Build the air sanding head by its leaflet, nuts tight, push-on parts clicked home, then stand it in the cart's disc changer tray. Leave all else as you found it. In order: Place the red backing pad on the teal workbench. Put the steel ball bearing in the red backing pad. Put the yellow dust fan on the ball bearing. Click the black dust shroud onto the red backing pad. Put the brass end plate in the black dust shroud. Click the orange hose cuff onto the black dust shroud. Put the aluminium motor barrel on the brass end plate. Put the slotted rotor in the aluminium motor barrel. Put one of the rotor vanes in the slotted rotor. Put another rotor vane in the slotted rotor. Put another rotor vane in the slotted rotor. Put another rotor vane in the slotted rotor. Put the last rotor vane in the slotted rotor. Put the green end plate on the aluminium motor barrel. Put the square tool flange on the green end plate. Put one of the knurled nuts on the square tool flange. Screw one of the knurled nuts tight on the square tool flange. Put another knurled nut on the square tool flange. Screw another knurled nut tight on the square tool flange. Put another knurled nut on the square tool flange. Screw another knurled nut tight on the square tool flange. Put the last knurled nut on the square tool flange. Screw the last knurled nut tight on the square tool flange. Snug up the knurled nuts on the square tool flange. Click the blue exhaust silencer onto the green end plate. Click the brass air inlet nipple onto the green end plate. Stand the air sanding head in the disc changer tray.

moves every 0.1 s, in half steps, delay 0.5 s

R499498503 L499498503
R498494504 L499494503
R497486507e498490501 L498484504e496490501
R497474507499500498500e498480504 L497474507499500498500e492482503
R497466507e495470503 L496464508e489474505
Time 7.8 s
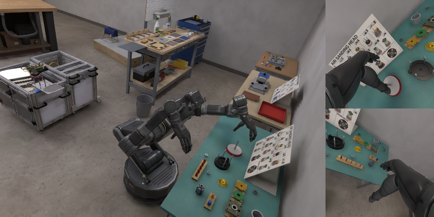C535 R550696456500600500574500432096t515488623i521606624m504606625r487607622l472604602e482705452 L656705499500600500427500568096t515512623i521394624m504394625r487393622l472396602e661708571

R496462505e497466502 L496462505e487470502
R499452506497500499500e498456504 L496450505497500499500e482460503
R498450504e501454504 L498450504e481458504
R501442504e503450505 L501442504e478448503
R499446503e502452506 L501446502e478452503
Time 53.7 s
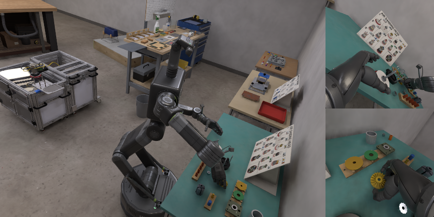C535 R625754444541591498497500400041t515509617i515585618m506544575r490540566l478539559e576668414 L625735538498509400400500502096t515512623i521394624m504394625r487393622l472396602e527731608

R503504501t499503500i500498501m500500499
R503506501t499505500i501494500m500500497r500500497l501500498
hold
Rt499504500i500495500m500500497r500500497l501500497
R501508502m500500497r500500497
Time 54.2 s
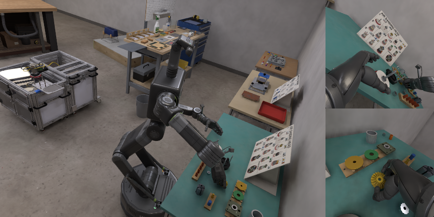C535 R626755444541591498497499400032t516515608i516579608m506544575r490540566l478539559e576669415 L625735538498509400400500502096t515512623i521394624m504394625r487393622l472396602e527731608

Rm500500497l500500498
hold
R500506500m500500497r500501498l500501498
R500500500
R500494500
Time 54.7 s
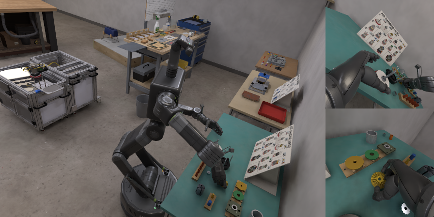C535 R626755444542591498497499400032t516515608i516580609m506544571r490540563l479539557e577669415 L625735538498509400400501502096t515512623i521394624m504394625r487393622l472396602e527731608

R500486500t499504499m500500499r500501499l500501499
R500478500
R501472502t500505499i501494499m500501498r500501498l500501498
R499470503
R500480500
R500492500m500500498r499501498l500500499
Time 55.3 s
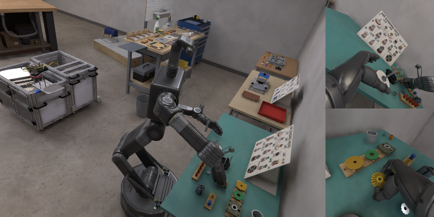C535 R626755444541591498497499400032t516515608i515579609m506544566r490541559l479540554e576669415 L625735538498509400400500502096t515512623i521394624m504394625r487393622l472396602e527731607

hold
hold
hold
hold
hold
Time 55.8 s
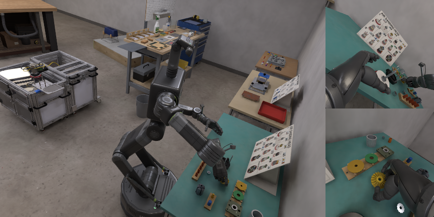C535 R626749444541591498497499400032t515515608i516579609m506545564r490542557l478541552e575666414 L625735538498509400400500502096t515512623i521394624m504394625r487393622l472396602e527731608

R500478500
R498454501
R500418507500498500500
R499398520500496500500
R500406556500486500500e515450511
R501430597500476500500e542462536
R504456621498468501500
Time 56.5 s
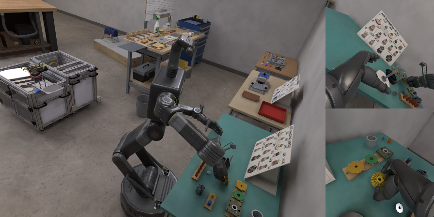C535 R626746444541591498497499400032t515515608i516579609m507545563r490542556l478541551e575665413 L625735538498509400400500502096t515512623i521394624m504394625r487393622l472396602e527731608

R504476629498466501500
R504486629501466502500
R503488627501468502500
R504488626500468500500
R504492629502466499500e551486594
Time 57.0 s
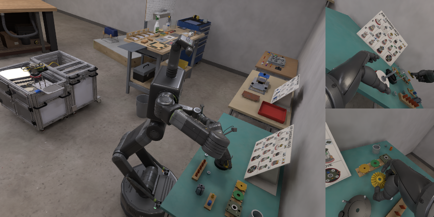C535 R626725459541591504510500401032t515515608i516579609m507545563r490542556l478541551e578653414 L625735538498509400400501502096t515512623i521394624m504394625r487393622l472396602e527731607

R503504620502470499500e544480599
R500518602500474500500e533496587
R500532566500482500500e520516557
R501536529
R499524506503498501500
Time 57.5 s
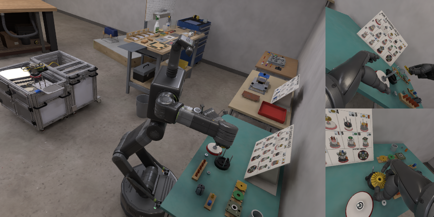C535 R626721494538591515540499408032t515515608i516579609m507545563r490542556l478541551e594653435 L625735538498509400400500502096t515512623i521394624m504394625r487393622l472396602e527731607

R501508497
hold
hold
hold
hold
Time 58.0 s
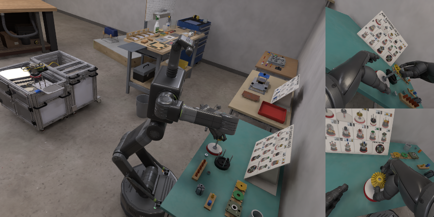C535 R626728513535591521554499416032t515515608i516579609m507545563r490542556l478541551e601654454 L625735538498509400400500502096t515512623i521394624m504394625r487393622l472396602e527731608

R499498496
hold
hold
hold
hold
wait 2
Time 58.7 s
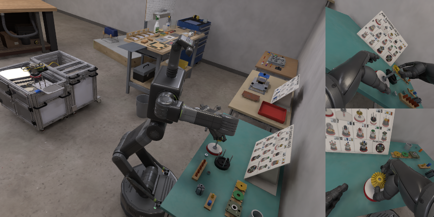C535 R626728513535591522554500416032t515515608i516579609m507545563r490542556l478541551e601655453 L625735538498509400400500502096t515512623i521394624m504394625r487393622l472396602e527731608

R501508497
R499516496
R498520497
R499520498
R502522499
R502526499
R499536498
R499548498
R499552498
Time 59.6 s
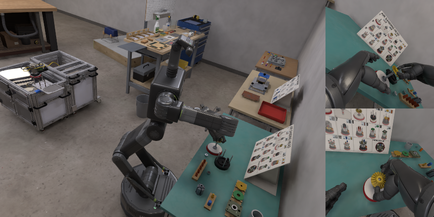C535 R626731512535591522554500416032t515515608i516579609m507545563r490542556l478541551e601656453 L625735538498509400400500502096t515512623i521394624m504394625r487393622l472396602e527731608

R497548499
R500534500
R500522500
hold
R499502498
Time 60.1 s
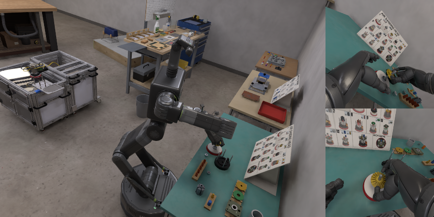C535 R627740512535591522554500416032t515515608i516579609m507545563r490542556l478541551e601662455 L625735538498509400400500502096t515512623i521394624m504394625r487393622l472396602e527731608

Rt501505500i500494498
hold
Rt500504500i500496499
Rt499501500i500499500
Rt499500500i500501501
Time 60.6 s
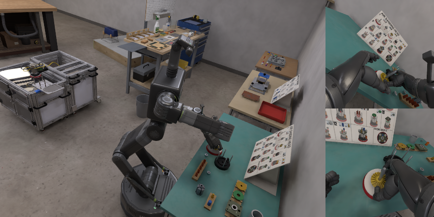C535 R627748512535591522554499416032t515515608i516579609m507545563r490542556l478541551e601667457 L625735538498509400400500502096t515512623i521394624m504394625r487393622l472396602e527731608

Rt499498502i500502503
Rt499498503i500503504
Rt499497505i500503505
Rt499495508i500502507m500500502r500499501l500499501
Ri500504507m500499506r501497503l500499504
Rt500498503i500503504r500498506l500499503
Rt501499501m500500506l501499506
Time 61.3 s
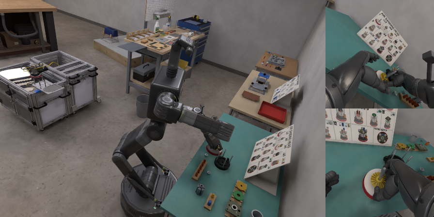C535 R626749512535591522554500416034t516514610i516581611m507545563r490542556l478541551e601668457 L625735538498509400400500502096t515512623i521394624m504394625r487393622l472396602e527731608

Rm500500506r500500503
Rr500500502l501499504
Rr500500502
Rr500500502
Rm500500501r500500502
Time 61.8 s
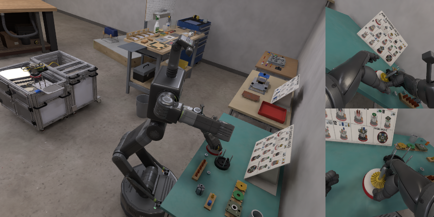C535 R626749512535591522554500416042t515508618i515586620m507544568r490540560l478540554e601668457 L625735538498509400400500502096t515512623i521394624m504394625r487393622l472396602e527731608

R499496498r500500502
R499476498
R499452498
R502428499
R501416494500498500500
R501410484503492493500
R504412471510482486500
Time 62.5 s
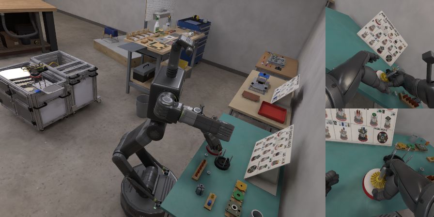C535 R626749512535591522554500416043t516508618i515586620m506544574r490540565l479539559e601668457 L625735538498509400400500502096t515512623i521394624m504394625r487393622l472396602e527731608

R509416443522466475500
R510426423530452470500e409436341
R503450437525462476500e416454371
R500474468514480488500
R502488492507488495500
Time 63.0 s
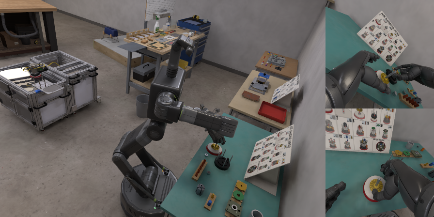C535 R626730511536590523556499417043t516508618i515586620m506544574r490540566l479539559e601655452 L625735538498509400400500502096t515512623i521394624m504394625r487393622l472396602e527731608

R499490516509486499500e462566449
R499488516512488499500e438644431
R506488477507496495500e408670427
R508488465504496495500e405650451
R502490479505492494500e413634480
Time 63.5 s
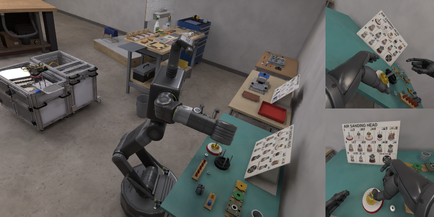C535 R628714499541576550577500437043t516508618i515587620m506544574r490540566l479539559e585642423 L625735537498509400400501502096t515512623i521394624m504394625r487393622l472396602e527730607

R504492481505494494500e416622495
R505494475504496495500e429580496
R505494479505494494500e452532490
R504490485505494494500e468504486
R504492488507494495500e474498487
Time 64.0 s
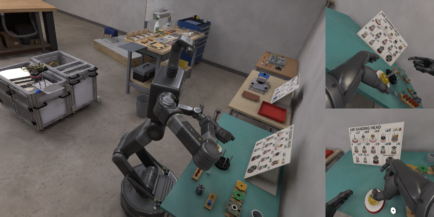C535 R629711498538572558583502444043t516508618i515587620m506544574r490540566l479539559e568672409 L625735538498509400400500502096t515512623i521394624m504394625r487393622l472396602e527731608

R504488488507492495500e474494487
R504490488508492497500e473494485
R506488474514482495500e450486476
R511488456525468490500e424474468
R512488443531462488500e429454464
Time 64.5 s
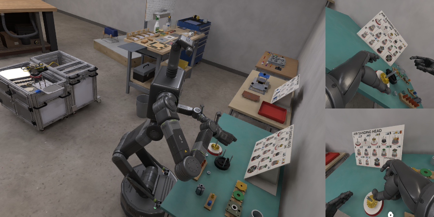C535 R629708493538567563586500449043t516508618i515587620m506544574r490540566l479539559e553688407 L625735538498509400400500502096t515512623i521394624m504394625r487393622l472396602e527731608

R512516448529468489500
R513556462523478491500
R511570480514490495500
R508560490
R503534498
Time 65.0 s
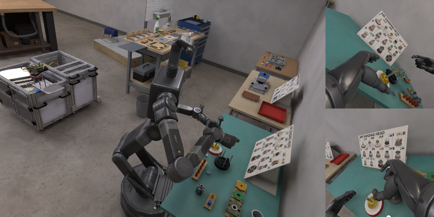C535 R630705487530558576593501463043t516508618i515587620m506544574r490540566l479539559e541685401 L625735538498509400400501502096t515512623i521394624m504394625r487393622l472396602e527731608

R501512502
hold
R501500502
hold
Rt500498501i500502501m500500502
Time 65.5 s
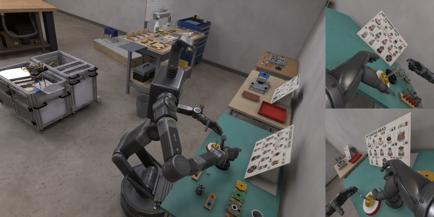C535 R632716479519542589598500479043t516508618i515587620m506544574r490540566l479539559e537679398 L625735538498509400400500502096t515512623i521394624m504394625r487393622l472396602e527731608

Rt501494504i501508504m499501517r500498508l501499503
Rt501487505i503512505m498520539r499505533l501498520
Rt500485504i505514503m498544546r496537553l498518543
Rt500488501i504507501m499554531r498563544l493554542
Ri503504500m500542511r499559520l491563521
Rt499497499i501503499m500523500r501528503l495542500
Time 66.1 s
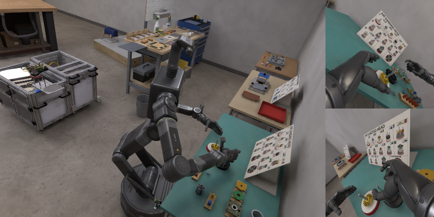C535 R632718479519542589598500479043t516507618i515587620m506544575r490540566l479539559e538680398 L625735538498509400400500502096t515512623i521394624m504394625r487393622l472396602e527731608

Rr500512498l499518494
Rl501507496
hold
hold
Ri500504499
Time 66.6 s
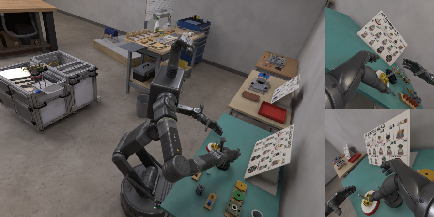C535 R632718479519542589598500479096t516489623i521604625m504597627r487595624l473585609e538680398 L625735538498509400400501502096t515512623i521394624m504394625r487393622l472396602e527731608

hold
hold
hold
hold
hold
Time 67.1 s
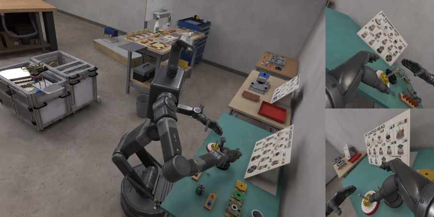C535 R632718479519542589598500479096t515488623i521602625m504606625r487607622l472604602e538680398 L625735538498509400400501502096t515512623i521394624m504394625r487393622l472396602e527731608

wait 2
R499516503
R499534503498498501500
R500546500
R503548498
R503552501
R503546501
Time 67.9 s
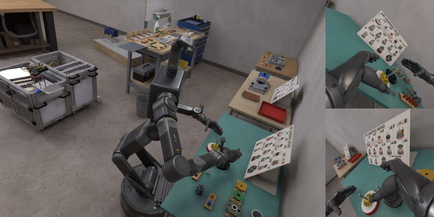C535 R632718479519542589598500479096t515488623i521606624m504606625r487607622l472604602e538680398 L625735538498509400400501502096t515512623i521394624m504394625r487393622l472396602e527731608

R503538501
R503530501
R501516502
hold
hold
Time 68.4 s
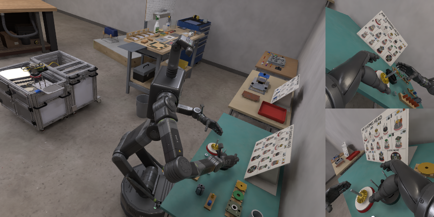C535 R632731479518543589598500480096t515488623i521606624m504606625r487607622l472604602e540683400 L625735538498509400400500502096t515512623i521394624m504394625r487393622l472396602e527731608

hold
hold
R503500501
R504500502
hold
hold
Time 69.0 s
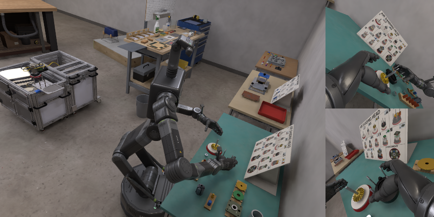C535 R632736479518543589598500480096t515488623i521606624m504606625r487607622l472604602e541685401 L625735538498509400400501502096t515512623i521394624m504394625r487393622l472396602e527731608

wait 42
Rt501502501i500499500m500499500
Rt502512502i501499500m500490501
Rt503523504i501490503m499490501
Rt502521503i503490502m498491501
Rt501519502i503490502m497495502
Rt500519501i504490502m496496502
Rt500519501i504490502m496495502
Rt499519501m497493501
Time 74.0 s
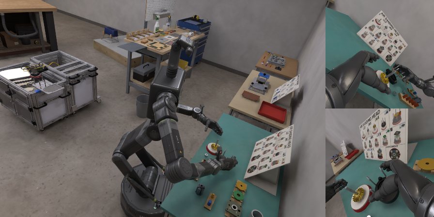C535 R632736479518543589598500480096t516491624i521605624m504603626r487607622l472604602e542685401 L625735538498509400400500502096t515512623i521394624m504394625r487393622l472396602e527731608

Rm498492501
hold
Rt500519501i500489502m499493501
hold
hold
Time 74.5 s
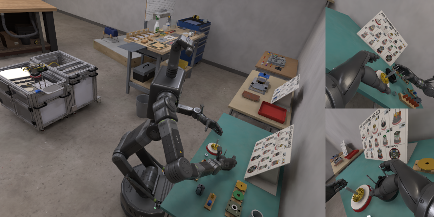C535 R632736479518543589598500480083t517502626i526601626m500601627r487607622l472604602e542685401 L625735538498509400400500502096t515512623i521394624m504394625r487393622l472396602e527731608

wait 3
R501484502
R501470502
R501460504
R501462504
R499476503
hold
hold
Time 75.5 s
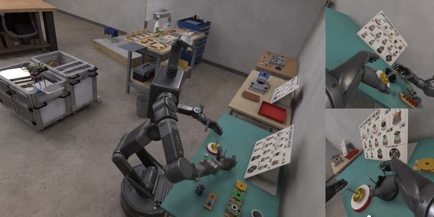C535 R632735479518543589598500480083t516502626i527600626m500600628r487607622l472604602e542685401 L625735538498509400400500502096t515512623i521394624m504394625r487393622l472396602e527731608

hold
hold
hold
hold
R501478502
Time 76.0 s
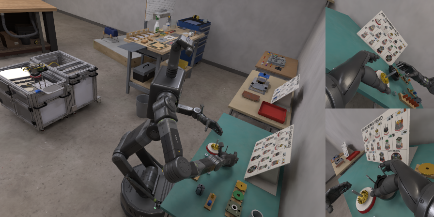C535 R632728480518543589598500480083t515502626i527600626m499600628r487607622l472604602e540683400 L625735538498509400400500502096t515512623i521394624m504394625r487393622l472396602e527731608

R501456502
R503430501
R502416506
R496418532498498501500
R491432560498498504500
R486460582496498505500
R486480592495496503500
R484494596496496505500
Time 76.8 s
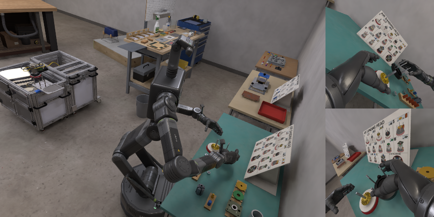C535 R632720480518543589598500480083t515502626i527600626m499600628r487607622l472604602e539680399 L625735538498509400400500502096t515512623i521394624m504394625r487393622l472396602e527731608

R482500590496498505500
R484508572497498502500
R490514548497498502500i499490502m499498500
R496510522m498498501
Rm498497501
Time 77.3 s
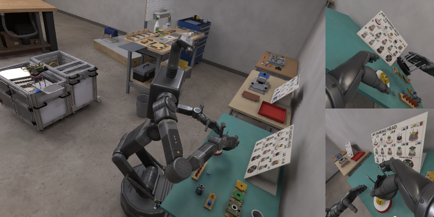C535 R629706496515546588598502482083t515502626i527600626m499600628r487607622l472604602e543688403 L625735538498509400400501502096t515512623i521394624m504394625r487393622l472396602e527731608

Rt503516501
Ri498488503
Rm498497501
hold
hold
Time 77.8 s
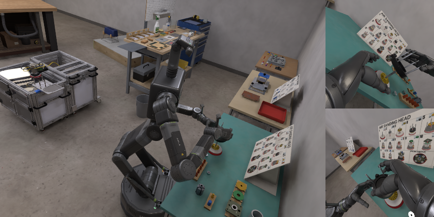C535 R626708512512549586598505483080t514504627i528602625m499596629r486607622l472604602e550698412 L625735538498509400400500502096t515512623i521394624m504394625r487393622l472396602e527731608

hold
R497498499492500503500
R495500496483500504500
R495502496482500505500
R496506498486500505500
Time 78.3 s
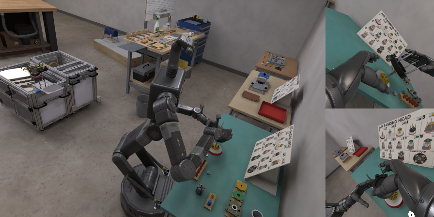C535 R626708512512549586598505483080t515504627i527603625m498596630r486607622l472604602e550698411 L625735538498509400400500502096t515512623i521394624m504394625r487393622l472396602e527731608

hold
hold
hold
hold
hold
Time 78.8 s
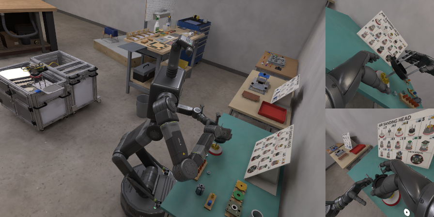C535 R625709511511557582598506483080t515504627i527602625m498596630r486607622l472604602e553696411 L625735538498509400400500502096t515512623i521394624m504394625r487393622l472396602e527731608

hold
R502508499
R502518499
R500522500
R500518500
R499518498
R500520500
R502530499
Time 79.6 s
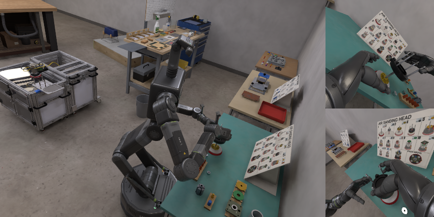C535 R625711511510559580598506483080t515504627i527602625m498596630r486607622l472604602e553696411 L625735538498509400400500502096t515512623i521394624m504394625r487393622l472396602e527731608

R502542499
R500548500
R498546501m498496501
R501540502m498495501
R503532501
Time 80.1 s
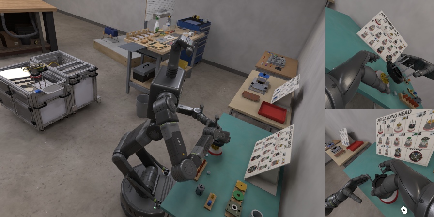C535 R624716511510559580598506483080t515504627i527602625m498596630r486607622l472604602e551699412 L625735538498509400400500502096t515512623i521394624m504394625r487393622l472396602e527731608

R500522500m498495500
R500514500
R500512500
R502512499498500501500
R502510499
